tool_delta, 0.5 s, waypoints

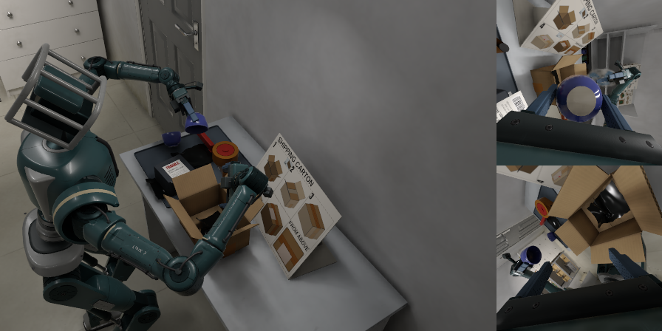R -17 1021 957, -37 73 57, -2 61 -79, 106. L -130 1023 1258, 52 38 -76, -5 -88 -48, 79. Base. Camera 1327, 4 70 72, 100 -5 0

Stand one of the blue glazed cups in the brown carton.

R494412544526486578500 L524558544462526446493 B500500500
